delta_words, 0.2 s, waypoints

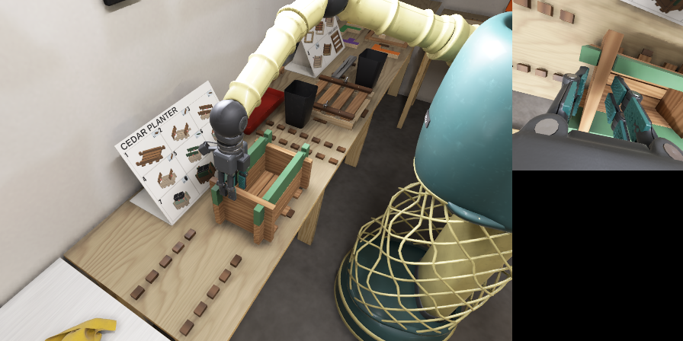R -62 675 613, 0 100 0, 52 0 86, 38. Camera 854, 0 71 71, 100 0 0

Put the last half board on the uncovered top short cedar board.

R right 3 up 26 away 10 ccw 1
